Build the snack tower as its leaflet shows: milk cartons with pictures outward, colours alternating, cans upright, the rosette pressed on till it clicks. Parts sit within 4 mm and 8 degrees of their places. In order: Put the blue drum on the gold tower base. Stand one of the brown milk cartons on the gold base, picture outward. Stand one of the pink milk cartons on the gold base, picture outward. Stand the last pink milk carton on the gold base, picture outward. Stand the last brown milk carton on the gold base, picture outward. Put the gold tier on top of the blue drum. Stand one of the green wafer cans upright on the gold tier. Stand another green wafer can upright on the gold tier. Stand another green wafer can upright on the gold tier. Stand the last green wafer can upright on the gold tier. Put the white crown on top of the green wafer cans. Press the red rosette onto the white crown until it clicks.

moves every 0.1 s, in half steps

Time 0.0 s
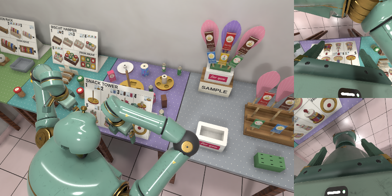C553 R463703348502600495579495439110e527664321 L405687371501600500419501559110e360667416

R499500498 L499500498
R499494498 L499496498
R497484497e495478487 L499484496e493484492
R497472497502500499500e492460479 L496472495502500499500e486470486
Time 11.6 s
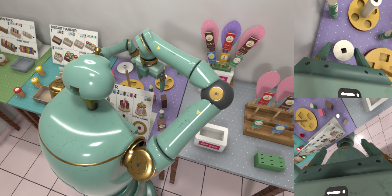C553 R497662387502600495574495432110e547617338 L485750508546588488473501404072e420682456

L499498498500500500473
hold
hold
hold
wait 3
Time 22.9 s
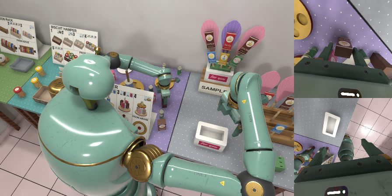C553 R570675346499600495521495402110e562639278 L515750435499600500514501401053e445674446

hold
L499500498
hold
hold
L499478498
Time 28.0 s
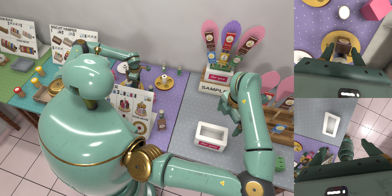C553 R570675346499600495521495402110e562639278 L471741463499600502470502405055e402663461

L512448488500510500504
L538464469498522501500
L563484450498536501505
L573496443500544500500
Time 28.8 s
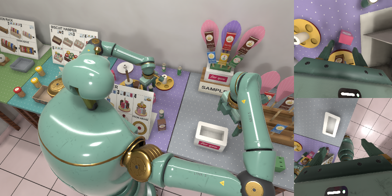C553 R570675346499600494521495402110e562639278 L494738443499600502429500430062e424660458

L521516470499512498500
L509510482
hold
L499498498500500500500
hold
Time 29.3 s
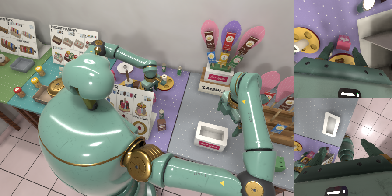C553 R570675346499600495521495402110e562639278 L496740440500600501427501432062e428662456

hold
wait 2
L499510498
L498520496
L498528496
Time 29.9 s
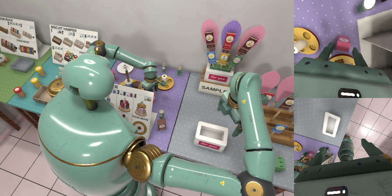C553 R570675346499600495521495402110e562639278 L496741440500600501427501432062e428663456

L497534499
L498534501
L499528498
L499518498
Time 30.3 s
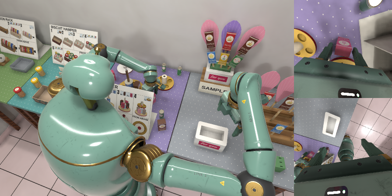C553 R570675346499600495521495402110e562639278 L495749439500600501427500432062e429668456

L497510499
hold
hold
L500500500500500500473
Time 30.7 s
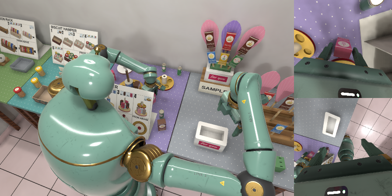C553 R570675346499600495521495402110e562639278 L495751439500600501427501432062e429669456

hold
hold
hold
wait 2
L491478504500502500500
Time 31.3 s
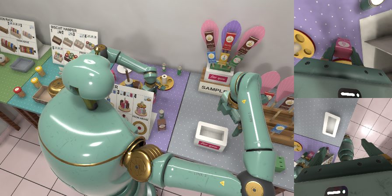C553 R570675346499600495521495402110e562639278 L495751439500600501427500432045e429669456

L478458510500506500500
L451458514500526500500
L427468515500546500500
L417480513498558501500
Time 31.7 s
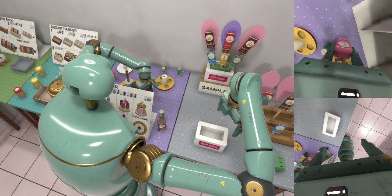C553 R570675346499600495521495402110e562639278 L488743442500600502418501443045e418662459

L417490511499564503500
L419492512501564502500
L420490518501566502500
L423490528499562503500
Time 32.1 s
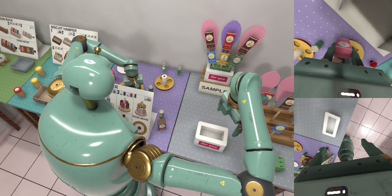C553 R570675346499600495521495402110e562639278 L469741444501600502401501488045e401657461

L429490532499556503500
L441498530500544500500
L455508526500528500500
L476514514501514502500
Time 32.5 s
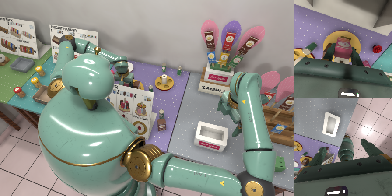C553 R570675346499600495521495402110e562639278 L454741451502600501404501528045e388655460

L491514504
L500508500
L500502500500500500500
hold
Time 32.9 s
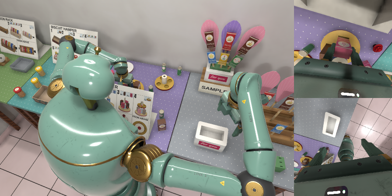C553 R570675346499600495521495402110e562639278 L453743452501600501404500529045e388656460

hold
hold
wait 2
L499500498
L498506496
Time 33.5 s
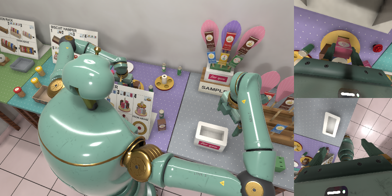C553 R570675346499600495521495402110e562639278 L453743452501600501404500529045e388656460

L498508496
L499508498
L499510498
L499512498
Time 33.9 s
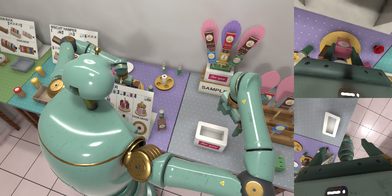C553 R570675346499600495521495402110e562639278 L453746451501600501404500530045e388657460

L497510499
L498508501
L500506500
hold
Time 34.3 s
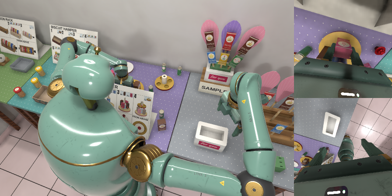C553 R570675346499600495521495402110e562639278 L453748451501600501404500529045e389658460

hold
L500500500500500500515
L498500501500500500509
hold
L499500498
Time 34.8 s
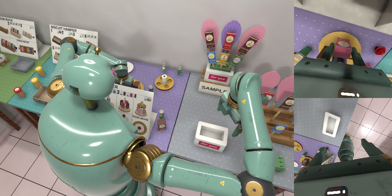C553 R570675346499600495521495402110e562639278 L453748452501600501404500529055e389658460

hold
hold
hold
L500478500
L498454501
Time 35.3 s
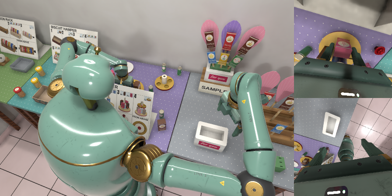C553 R570675346499600495521495402110e562639278 L453747451501600501404500530054e388657460

L493440503500496500500
L485436510500492500503
L464440531502480499500
L444450549504468500500
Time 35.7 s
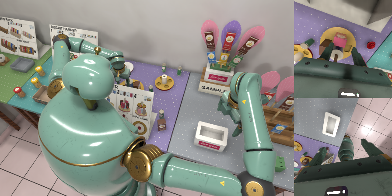C553 R570675346499600495521495402110e562639278 L449733455501600502402501522057e380652458

L434466562504460500500
L434480571504456500505
L439498578505456502500
L446512583505456502500
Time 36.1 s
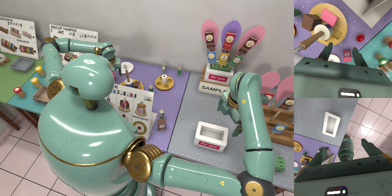C553 R570675346499600495521495402110e562639278 L435728470501600506400501490062e366653453

L454524584505456502500
L462530582505460502500
L466536574505466502500
L472536562505476502500
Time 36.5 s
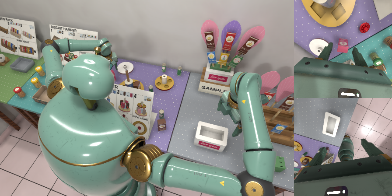C553 R570675346499600495521495402110e562639278 L426734488498600508408501461062e366656453

L477532544504486503500
L482524526
L490514511
L497504504
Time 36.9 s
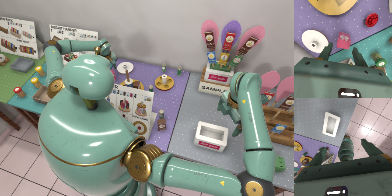C553 R570675346499600495521495402110e562639278 L423740494496600509410500455062e367658454

hold
hold
hold
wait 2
L498510496
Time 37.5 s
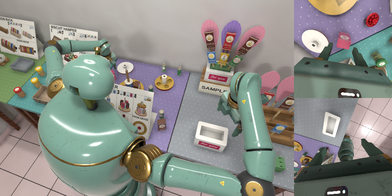C553 R570675346499600495521495402110e562639278 L423740495496599509410500456062e367658454

L497520495
L498528496
L500532496
L501530497
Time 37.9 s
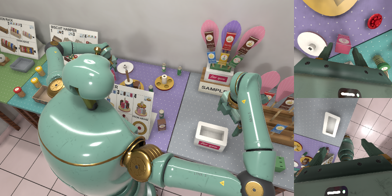C553 R570675346499600495521495402110e562639278 L422746494496599509410500456062e368660455

L499526498
L498518501
L499512498
hold
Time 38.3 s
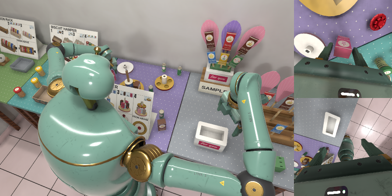C553 R570675346499600495521495402110e562639278 L422751494496599509410500456062e370662455

hold
L498500501
L498500501500500500472
hold
hold
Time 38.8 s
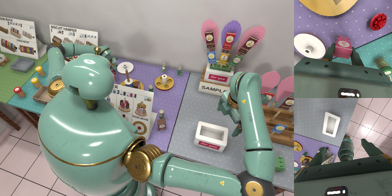C553 R570675346499600495521495402110e562639278 L422751494496599509410500456046e370662455

hold
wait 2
L502476499500498500500
L508454498500492500500
L526458499500468500500
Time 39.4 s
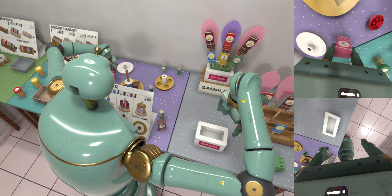C553 R570675346499600494521495402110e562639278 L423747494496599509411500454046e369660455

L539474499500442500500e538486515
L547484500500428500500
L544492499500426500500
L540496496502428499500
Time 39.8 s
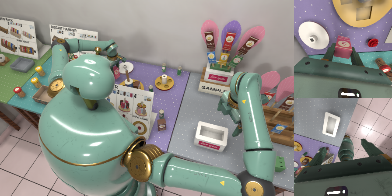C553 R570675346499600494521495402110e562639278 L432742494492600506440500420046e378659458

L539496493502428499500
L539496493500426500500
L536496492500426500500
L536496487502426499500
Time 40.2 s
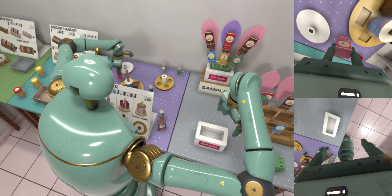C553 R570675346499600494521495402110e562639278 L441742493490599500500500400046e386660460

L536496483501426497500
L535494481499428498500
L534494477500426500500
L535494475500426500500
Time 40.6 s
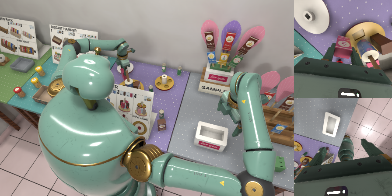C553 R570675346499600495521495402110e562639278 L448741490491600495547500412046e390662461

L533494471500428500500
L536494469500430500500e516500501
L537496471499436498500
L536502478499450498500
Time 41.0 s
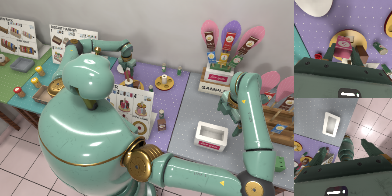C553 R570675346499600495521495402110e562639278 L456740483496600491589500455046e394663461

L533508485500466500500
L518512491500482500500
L505512497
L499506498
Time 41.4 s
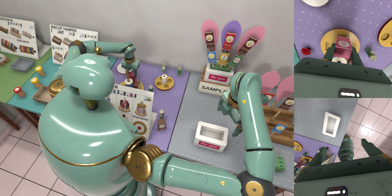C553 R570675346499600495521495402110e562639278 L461743481497600491595500470046e397665461

L499500498500500500500
hold
hold
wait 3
L497500499
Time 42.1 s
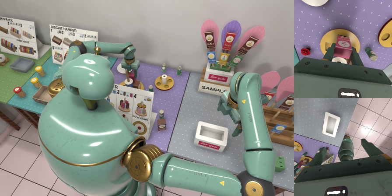C553 R570675346499600495521495402110e562639278 L461743481497600491595500470046e397665461

L497504499
L496508497498498501500
L498508496
L499508498
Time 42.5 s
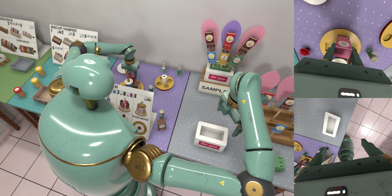C553 R570675346499600495521495402110e562639278 L460745480497599490596500471046e397666461

L499508498
L499508498
L499508498
L500506500
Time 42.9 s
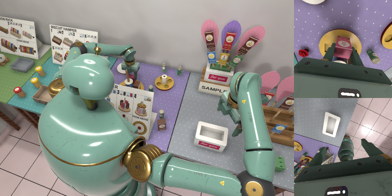C553 R570675346499600495521495402110e562639278 L460747480497599490596500471046e397667461

hold
hold
hold
L499498498500500500514
L499498498500500500509
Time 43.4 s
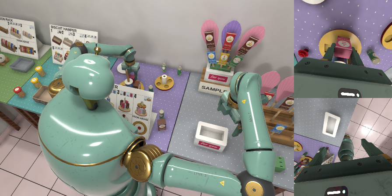C553 R570675346499600495521495402110e562639278 L460748480497599490596500471047e398668461

hold
hold
hold
hold
L498476501
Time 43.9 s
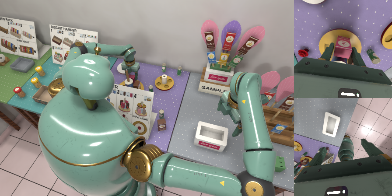C553 R570675346499600495521495402110e562639278 L460747480497599489596500471055e398668461

L500452500
L505432496503500501500
L510422489504498500504
L530418470505496497500
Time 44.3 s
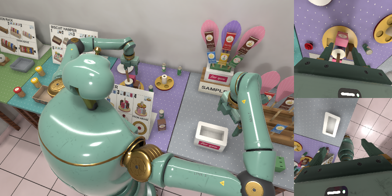C553 R570675346499600495521495402110e562639278 L461734480497600492596500472059e396661461

L552424451507494497500
L568432439508492498500
L573444434509492500500
L574454432511492499500
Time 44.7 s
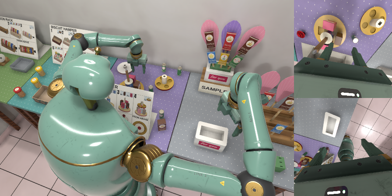C553 R570675346499600494521495402110e562639278 L477717465499600499597501478059e404654461

L575458429512490497500
L569462427512490497500
L563462423512490497504
L557458415514490498500
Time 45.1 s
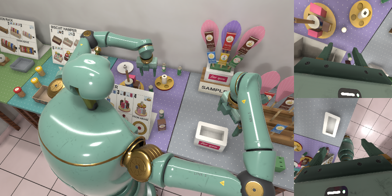C553 R570675346499600494521495402110e562639278 L491710451501600508599500485063e419649458

L549456412514490498500
L543454409513490498500
L537456405513490498500
L530456400513490498500
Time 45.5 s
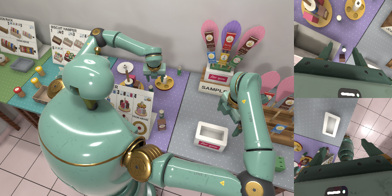C553 R570675346499600494521495402110e562639278 L502699428501598520600500494063e435641450

L524460396513490500503
L517472392513490500500
L514490394513490500496
L511522406513490500500
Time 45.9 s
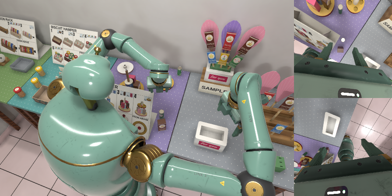C553 R570675346499600494521495402110e562639278 L505694407499596530600501501064e451634436

L511556422513490500500
L510586447511490499500
L507602468509492500500
L504608485509492500500
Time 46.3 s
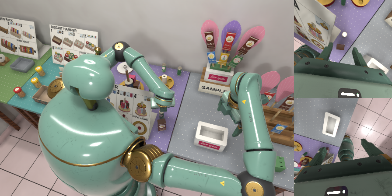C553 R570675346499600495521495402110e562639278 L508711395496592538600501509062e464643425

L501606493509494500500
L499596494507496501500
L498582496506496499500
L498562496
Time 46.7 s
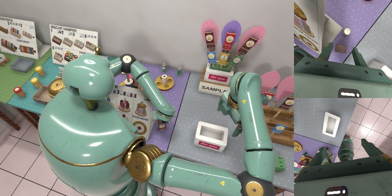C553 R570675346499600495521495402110e562639278 L508735393493589544599501514062e469657420

L500544496
L502522499
hold
hold
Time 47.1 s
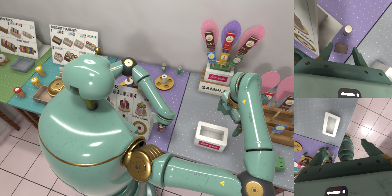C553 R570675346499600495521495402110e562639278 L508739393493590544599501514062e470661419

L497498499
hold
hold
hold
L498510501500498500500
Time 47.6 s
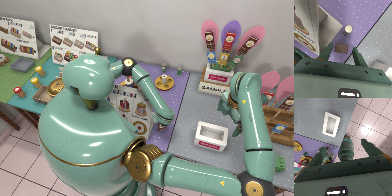C553 R570675346499600495521495402110e562639278 L508739393494590544599500514062e470661419

L496520502500496500500
L496528502500496500500
L496532502500496500500
L497532499
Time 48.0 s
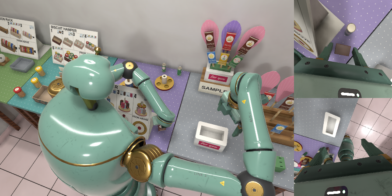C553 R570675346499600495521495402110e562639278 L507746393492590544599501517062e470666418

L498528496
L497520499
L500510500
L500504500
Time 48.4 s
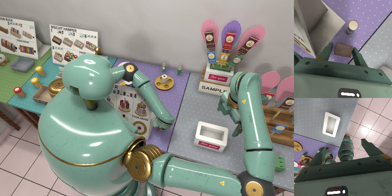C553 R570675346499600495521495402110e562639278 L507750393492590544599501517062e470669418

hold
L499500498500500500473
hold
L498498501
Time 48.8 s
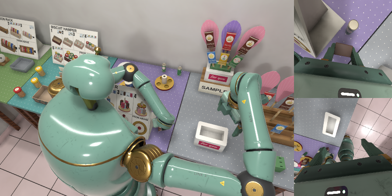C553 R570675346499600495521495402110e562639278 L507750393492590544599501517045e470669417

hold
hold
hold
L501470502
L502440504
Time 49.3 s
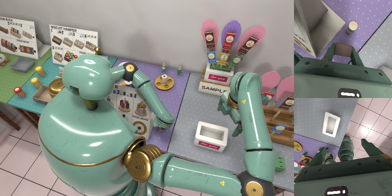C553 R570675346499600495521495402110e562639278 L507747394492590544599501517046e470667418

L502412508
L504394514500502500500
L504388514500510500500
L505388511501520502500
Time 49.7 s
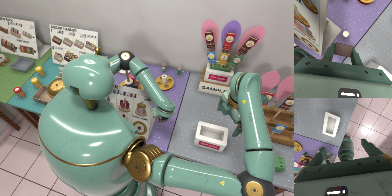C553 R570675346499600495521495402110e562639278 L508729396493590543599500515046e467652422

L506388513501526502500
L508388516500528500500
L508390516502530499500
L503388516502532499500
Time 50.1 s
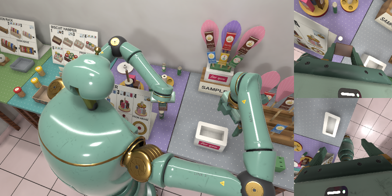C553 R570675346499600495521495402110e562639278 L510704399502590544600501494046e460634425

L494390525501534502500
L482400537501534502500
L468420557500534500500
L451444574500536500500
